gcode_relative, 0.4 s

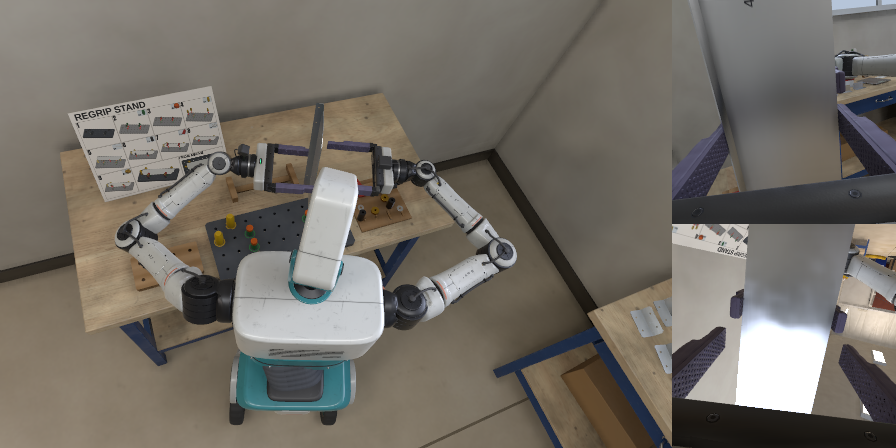R 430 -54 353, 0 100 1, -100 0 0, 128. L 429 -15 322, 0 -100 0, -100 0 0, 111. Base. Camera -293 88 1328, 48 -14 -87, -1 -99 15

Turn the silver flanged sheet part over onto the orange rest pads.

T1 G91 G1 X0.6 Y34.5 Z0.7
T2 G91 G1 X0.0 Y0.0 Z0.0 A0.0 B0.0 C0.0 S100.7
